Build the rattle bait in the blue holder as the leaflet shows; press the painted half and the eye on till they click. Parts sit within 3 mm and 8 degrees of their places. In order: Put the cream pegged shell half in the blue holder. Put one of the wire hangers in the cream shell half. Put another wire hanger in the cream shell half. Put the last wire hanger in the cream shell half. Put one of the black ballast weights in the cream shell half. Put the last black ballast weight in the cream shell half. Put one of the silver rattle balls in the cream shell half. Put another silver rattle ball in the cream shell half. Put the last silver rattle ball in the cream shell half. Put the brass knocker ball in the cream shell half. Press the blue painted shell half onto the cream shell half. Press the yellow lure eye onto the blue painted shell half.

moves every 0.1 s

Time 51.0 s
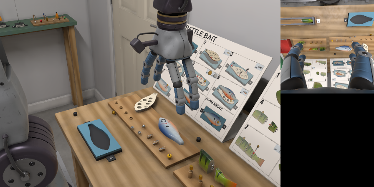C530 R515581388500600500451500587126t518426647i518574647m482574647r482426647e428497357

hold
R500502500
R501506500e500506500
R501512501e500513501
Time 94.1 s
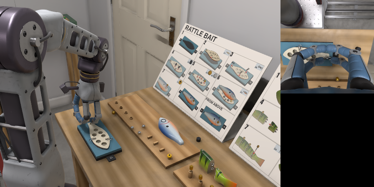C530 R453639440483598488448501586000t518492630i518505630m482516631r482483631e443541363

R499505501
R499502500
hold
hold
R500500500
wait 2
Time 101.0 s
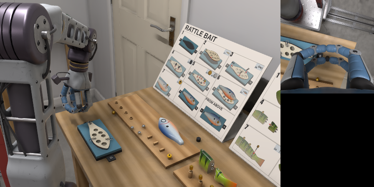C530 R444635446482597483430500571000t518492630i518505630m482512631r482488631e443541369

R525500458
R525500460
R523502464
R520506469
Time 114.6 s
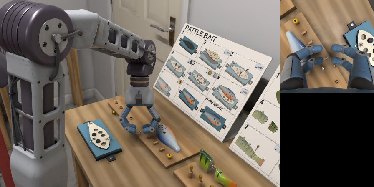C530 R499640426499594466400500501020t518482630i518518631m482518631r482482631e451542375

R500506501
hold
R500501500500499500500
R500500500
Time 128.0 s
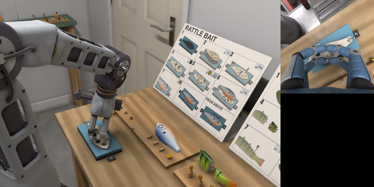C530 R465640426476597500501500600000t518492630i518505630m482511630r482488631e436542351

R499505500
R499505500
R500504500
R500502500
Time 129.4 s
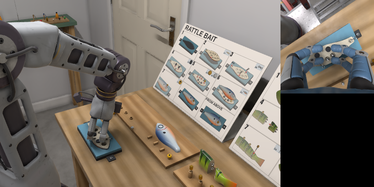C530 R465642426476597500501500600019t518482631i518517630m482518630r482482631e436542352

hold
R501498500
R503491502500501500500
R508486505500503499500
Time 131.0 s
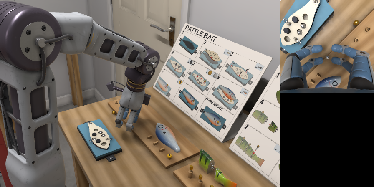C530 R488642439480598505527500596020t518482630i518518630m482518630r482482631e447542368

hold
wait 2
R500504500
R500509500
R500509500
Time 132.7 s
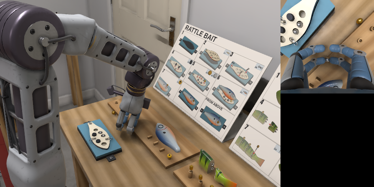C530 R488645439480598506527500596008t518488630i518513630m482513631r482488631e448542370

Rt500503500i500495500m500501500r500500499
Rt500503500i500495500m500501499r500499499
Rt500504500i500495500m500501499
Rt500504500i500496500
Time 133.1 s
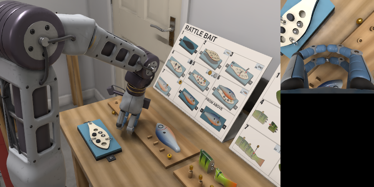C530 R488645439480598506527500596000t518492631i518507631m482514630r482487630e448542370

Rt500504500
Rt500500499i500497498m500497499r500503499
Rt500500498
Rt500501498i500496497m500496499r500504499
Ri500496498
hold
R500499500
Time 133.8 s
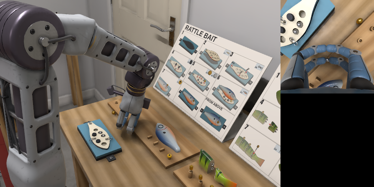C530 R488645439480598505527500596000t518493630i518505630m482512630r482488630e448542370

R500493500500501500500
R498486500500503500500
R490481499500508500500
R480480498500513501500
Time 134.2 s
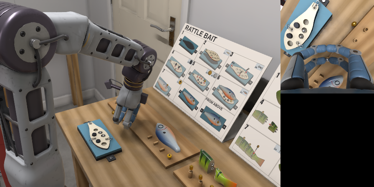C530 R485639439480598507535500594000t518493630i518505630m482512630r482488630e445541366

R472486497501515501500
R466493497501516501500
R464497496501517501500
R464500496500517501500
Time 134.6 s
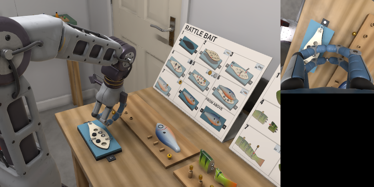C530 R470636437482597513557500582000t518493630i518505630m482512630r482488630e438542355

R466503496501515502500
R470505497501513502500
R481508498500510501500
R491510499500506501500
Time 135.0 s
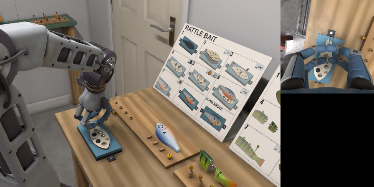C530 R460639436483597517571500571000t518493630i518505630m482512630r482488630e435543346

R497507499
R499503499
R500501500
hold
hold
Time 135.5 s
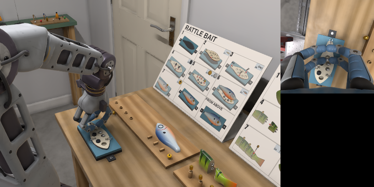C530 R459640436483597517571500570000t518493630i518505630m482512630r482488630e435543346

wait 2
R500503500
R500506500
R500506500
R500504500
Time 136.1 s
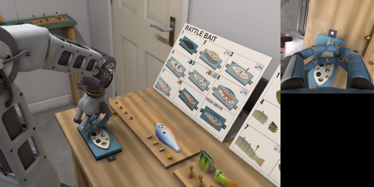C530 R459642436483597517571500570000t518493630i518505630m482512630r482488630e435543347

R500502500
hold
hold
hold
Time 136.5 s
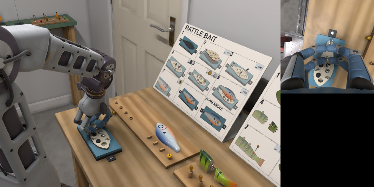C530 R459643436483597517571500570000t518493630i518505630m482512630r482489630e436543347

hold
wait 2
Rt500499500i500500499m500499499r500501499
Rt500493500i500508500m500503500r500496500
Rt500489501i500513500m500506500r500493500
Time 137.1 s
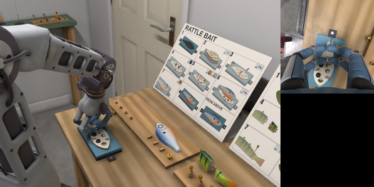C530 R459643436483597517571500570004t518489630i518509630m482513630r482487630e436543347

Rt500490500m500507500r500493500
Ri500508500m500505500
Rr500496501
Ri500502500
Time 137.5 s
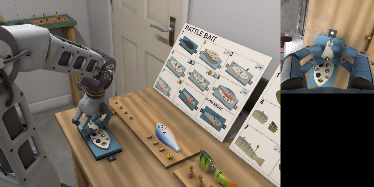C530 R459643436483597517571500570022t518481630i518518630m482519630r482481630e436543347

R500499500
R500494501499498498500
R501487503498495497500
R503486507496490495500r500501500
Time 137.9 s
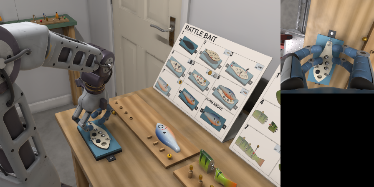C530 R460639437485598514567500574022t518481630i518519630m482519630r482480631e436543347

R505491510494487494500
R507495513494486493500
R508496513495485492500
R507497513495485491500
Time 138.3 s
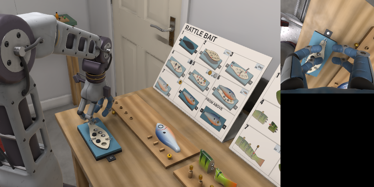C530 R463636442494600504550500587022t518481630i518519630m482519630r482481631e440542354

R507498513495485491500
R507499514496486491500
R507500513497486491500
R507500513497485491500
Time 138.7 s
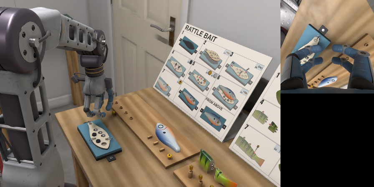C530 R467636448508600498529500596022t518481630i518519630m482519630r482481631e442541362

R507501514497485491500
R507501513498486490500
R508500512499486490500
R507499512500485491500
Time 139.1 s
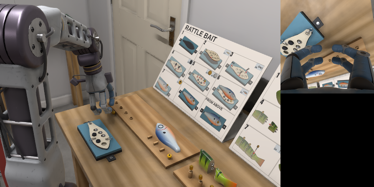C530 R470636453523597498508500600022t518481630i518519630m482519630r482481631e443541367

R507500513500485490500
R507501512500485490500
R507501512501485490500
R507501512502486490500
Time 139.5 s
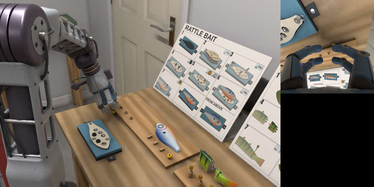C530 R474636459537593506485500599022t518481630i518519630m482519630r482481631e443541369

R508502512502486491500
R508503511502485491500
R507503511503485490500
R506506510504486490500
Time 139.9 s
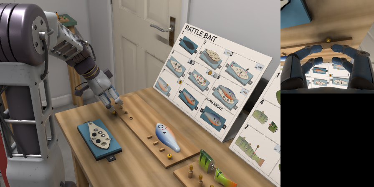C530 R477638465547587518464500593022t518481630i518519630m482519630r482481631e443541369

R506509509504486491500
R504511505503488493500
R501511501503492496500
R499508499502496498500
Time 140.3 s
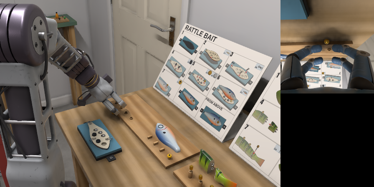C530 R479642467550581529450500587022t518481630i518519630m482519630r482481631e443541368

hold
R500501500
R501500500500500500500
hold
R500500500
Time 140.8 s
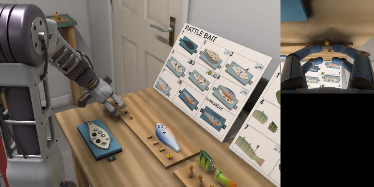C530 R479642467551581530449500586022t518481630i518519630m482519630r482481631e443541368

hold
hold
R500505500
R500509500
R500509500
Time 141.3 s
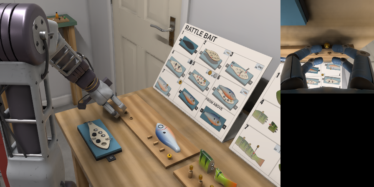C530 R479645467551581530449500586022t518481630i518519630m482519630r482481631e443541369

R500507500
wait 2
R500500500
hold
Rt500502500i500499500m500499500r500502500
Rt500505500i500495500m500495500r500505500
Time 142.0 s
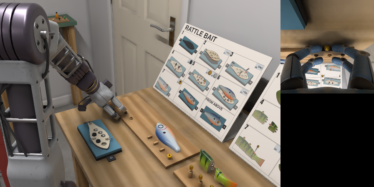C530 R479646467551581530449500586022t518481630i518519630m482519630r482481631e443542370

Rr500505500
Rt500504500i500495500m500495500r500505500
Rt500503500i500495500m500495500r500505500
Ri500495500m500495500r500505500
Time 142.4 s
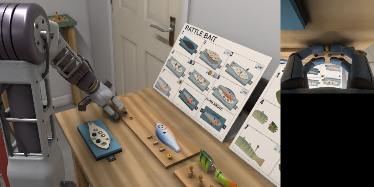C530 R479646467551581530449500586012t518486631i518514630m482513630r482487631e443542371

Rt500498500i500500501m500495500r500505500
Ri500501500m500495500r500505500
Rm500495501r500505500
Rm500495500r500505500
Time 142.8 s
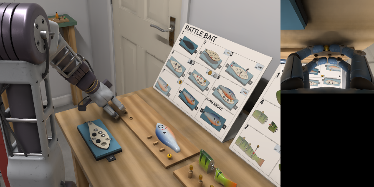C530 R479646467551581530449500586013t518484631i518513631m482508631r482493631e443542370

R500499500t500503500i500497499m500499499r500502499
R500492500t500504499i500495498m500498497r500503497
R500483498499501502500t500504500i500497500m500497499r500502499
R500477488498503504500t500506500i500496500r500502500
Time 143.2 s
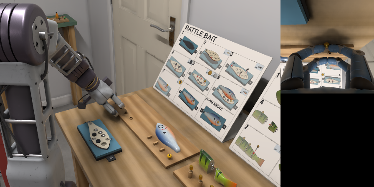C530 R479643466550582529450500587006t518488630i518510630m482507630r482494630e443541368

R500475477497505506500i500496501
R498482463496507508500t500505500i500495500
R497491453495508509500t500504500i500495500
R497497448495508510500t500501500i500498499m500496498r500505498
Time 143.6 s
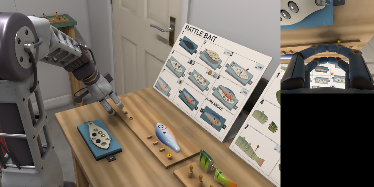C530 R478635451543588520458500591000t518493631i518507631m482506631r482493632e441542352

R498500447495508510500t500501499i500497498m500494497r500506497
R498501446495508510500t500502498
R499502448496508510500
R499504454497507509500t500502499
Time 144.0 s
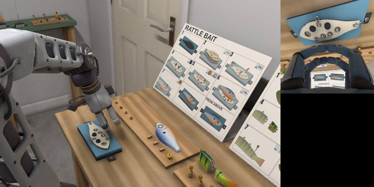C530 R477636428531595511469499595000t518493630i518506630m482506631r482494632e435545335

R499506463497506507500
R500509478497504505500
R500511491498502503500
R500509497
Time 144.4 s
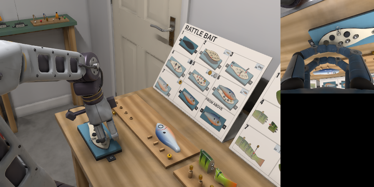C530 R476639417523597506475500597000t518493630i518506630m482506631r482494632e430547330

R500504499
hold
hold
hold
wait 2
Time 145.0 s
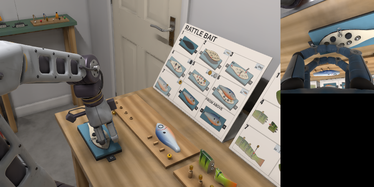C530 R476640417523597506475500597000t518493630i518506630m482506631r482494632e430547330

R500491503500500499500t500500499i500499499m500496498r500504498
R500483508501498498500t500495500i500504500m500503499r500497499
R501484522502496495500t500489502i500511500m500510499r500490499
R502490536502495492500t500489500i500512500m500513499r500487499
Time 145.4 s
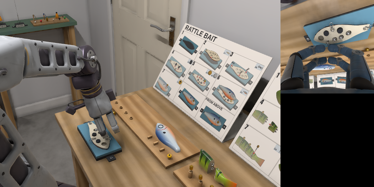C530 R477635424529595509471500596010t518486631i518512630m482511630r482489631e432547330

R502496546502493491500
R502499550504493491500t500497499r500494500
R503500551505493491500
R502500550504492490500
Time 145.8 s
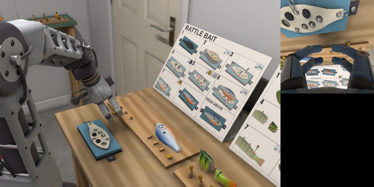C530 R478634446540590517461500592021t518481630i518519630m482519630r482481631e440543346

R503502550505492490500
R503504548505493491500
R503511538505493492500
R502518526504494494500
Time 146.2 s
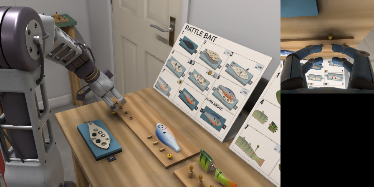C530 R479637464549583527452500588022t518481630i518519630m482519630r482481631e442541363

R501518513503496496500
R500515504
R500508500501499499500
R500504499
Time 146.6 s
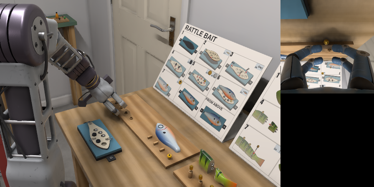C530 R479642467551581530449500586022t518481630i518519630m482519630r482481631e443541368

hold
R500501500
hold
hold
hold
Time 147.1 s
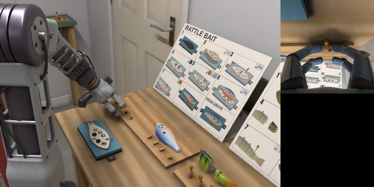C530 R479643467551581530449500586022t518481630i518519630m482519630r482481631e443541368

R500504500
R499508499
R499509499
R500506500
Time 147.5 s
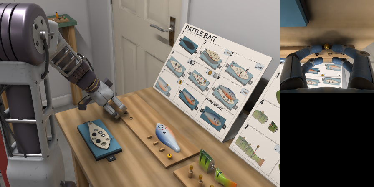C530 R479646466551581530449500586022t518481630i518519630m482519630r482481631e443541370

R500504500
hold
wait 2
Rt500504500i500497500m500497500r500504500
Rt500506500i500495500m500495500r500505500
